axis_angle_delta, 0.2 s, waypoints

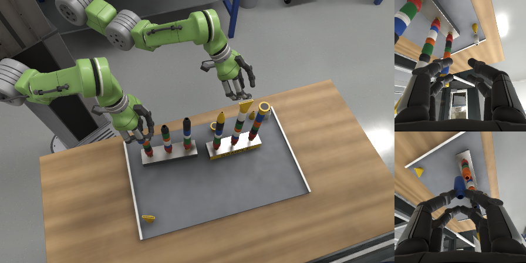R 553 88 263, 21 17 -96, -63 77 0, 10, tips 18 -13 146, 18 13 146, -18 5 146, -18 -5 146. L 646 414 251, 51 25 -82, -45 89 -1, 28, tips 19 21 147, 18 -22 147, -18 -21 147, -18 22 147. Base. Camera 912 -56 992, -32 31 -89, 69 73 1

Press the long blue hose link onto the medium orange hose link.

right position: 0.0 0.1 0.0; rotation: 0.58 0.73 0.36 0.2; gripper: 0.0; thumb: 0.0 1.8 -0.9; index: 0.0 -2.7 -1.5; middle: 0.0 -2.6 -1.6; ring: 0.0 2.6 -1.6
left position: 1.6 4.0 -3.2; rotation: 0.12 -0.64 -0.76 2.0; gripper: 2.8; thumb: 0.0 0.0 0.0; index: 0.0 0.0 0.0; middle: 0.0 0.0 0.0; ring: 0.0 -0.1 0.0
base: 0.0 0.0 0.0
